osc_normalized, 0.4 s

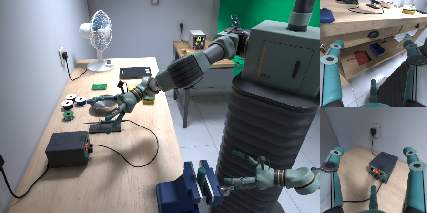R 561 -481 1059, 96 -19 -22, -27 -84 -47, 142, tips 0 -82 147, 71 41 147, -71 41 147. L 315 -18 854, 18 -92 -34, -74 -35 57, 142, tips 0 82 147, 71 -41 147, -71 -41 147. Camera 996 146 1579, -66 -52 -54, -62 78 0

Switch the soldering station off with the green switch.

[0.230, 0.116, -0.240, 0.092, -0.094, -0.016, -1.00, 0.000, 0.000, 0.000, 0.000, 0.000, 0.000, 0.000, 0.000, 0.000, 0.002, -0.002, 0.000, 0.000, 0.000, 0.000, -1.00, 0.000, 0.000, 0.000, 0.000, 0.000, 0.000, 0.000, 0.000, 0.000]
